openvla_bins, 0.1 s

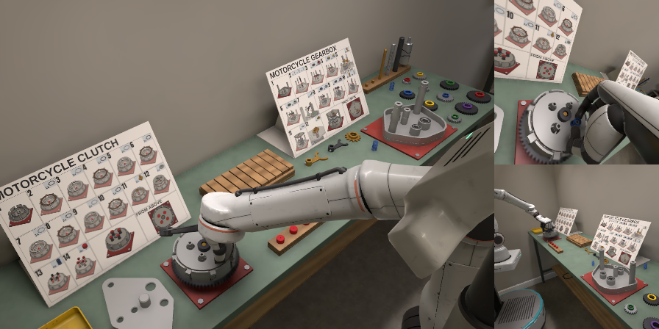R -67 202 1034, 0 76 65, -3 -65 76, 6, tips 24 46 154, 26 84 156, 9 64 89, -14 60 80, -31 59 72. Base. Camera 1727, -1 -78 -63

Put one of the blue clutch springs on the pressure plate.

128 126 126 128 128 128 29 128 124 128 127 134 128 128 127 133 128 128 132 128 126 130 128 128 128
